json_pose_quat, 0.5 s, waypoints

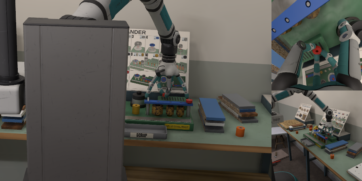R 571 -386 67, 0 0 -100, 100 -1 0, 22, tips 0 -19 146, 89 -29 145, 11 16 145, -11 15 146, -89 -29 145. Base. Camera -1178 -19 646, 94 -12 -31, -11 -99 5
{"arm": {"position": [0.571, -0.386, 0.067], "rotation": [0.001, -0.710, -0.705, 0.001], "gripper": 0.022, "thumb": [0.000, -0.019, 0.146], "index": [0.089, -0.029, 0.145], "middle": [0.011, 0.016, 0.145], "ring": [-0.011, 0.015, 0.146], "little": [-0.089, -0.029, 0.145]}, "base": [0.000, 0.000, 0.000]}

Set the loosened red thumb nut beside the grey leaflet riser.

{"arm": {"position": [0.571, -0.385, 0.056], "rotation": [-0.002, -0.716, -0.698, 0.000], "gripper": 0.007, "thumb": [0.000, -0.004, 0.138], "index": [0.089, -0.029, 0.146], "middle": [0.004, 0.005, 0.139], "ring": [-0.003, 0.002, 0.138]}}
